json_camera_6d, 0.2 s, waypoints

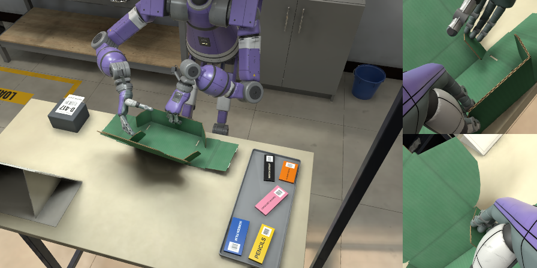R -232 -49 1404, 79 61 -7, -61 79 3, 96, tips 15 -12 123, 21 107 124, 4 106 125, -13 107 121. L -108 -61 1489, 3 65 76, 56 -64 53, 0, tips 16 -40 124, 22 -53 125, 4 -51 124, -12 -48 121. Base. Camera 1916, -2 -67 -74
{"right": {"position": [-0.232, -0.049, 1.404], "rotation": [-0.077, -0.023, -0.997, -0.609, 0.793, 0.029], "gripper": 0.096, "thumb": [0.015, -0.012, 0.123], "index": [0.021, 0.107, 0.124], "middle": [0.004, 0.106, 0.125], "ring": [-0.013, 0.107, 0.121]}, "left": {"position": [-0.108, -0.061, 1.489], "rotation": [-0.829, -0.412, 0.378, 0.558, -0.642, 0.525], "gripper": 0.000, "thumb": [0.016, -0.040, 0.124], "index": [0.022, -0.053, 0.125], "middle": [0.004, -0.051, 0.124], "ring": [-0.012, -0.048, 0.121]}, "base": [0.000, 0.000, 0.000]}

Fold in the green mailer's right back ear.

{"right": {"position": [-0.221, -0.038, 1.398], "rotation": [-0.094, -0.019, -0.995, -0.629, 0.776, 0.044], "gripper": 0.096, "thumb": [0.015, -0.013, 0.123], "index": [0.022, 0.105, 0.125], "middle": [0.004, 0.107, 0.125], "ring": [-0.013, 0.107, 0.121]}, "left": {"position": [-0.108, -0.060, 1.491], "rotation": [-0.828, -0.413, 0.379, 0.560, -0.640, 0.526], "gripper": 0.000, "thumb": [0.016, -0.069, 0.109], "index": [0.019, -0.034, 0.115], "middle": [0.005, -0.046, 0.122], "ring": [-0.011, -0.044, 0.119]}, "base": [0.000, 0.000, 0.000]}
